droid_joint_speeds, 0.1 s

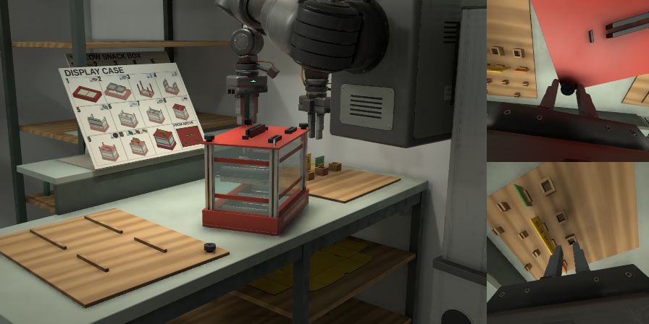R joints 100 24 -123 64 -68 21 41, 642 -318 147, 0 0 -100, -100 0 0, 20. L joints 105 -13 -116 50 -76 30 156, 608 -13 227, 0 0 -100, -4 100 0, 34. Torso joints 807. Base. Camera -587 957 454, 76 -61 -22, -63 -78 0

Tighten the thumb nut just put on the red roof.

[0.00, 0.00, 0.00, 0.00, 0.00, 0.00, 0.00, 0.82, 0.01, -0.01, 0.00, -0.02, -0.01, 0.01, 0.00, 0.69, 0.000, 0.000, 0.000, 0.00]
